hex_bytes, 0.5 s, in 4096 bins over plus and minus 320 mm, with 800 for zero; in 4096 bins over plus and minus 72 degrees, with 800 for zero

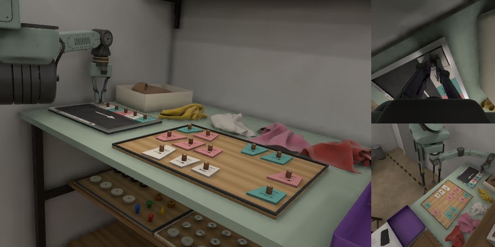R -337 278 1295, 0 100 0, 91 0 42, 11. Base. Camera 319, 3 26 96, 100 -9 0

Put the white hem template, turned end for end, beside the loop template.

803808815800800800F11800800800
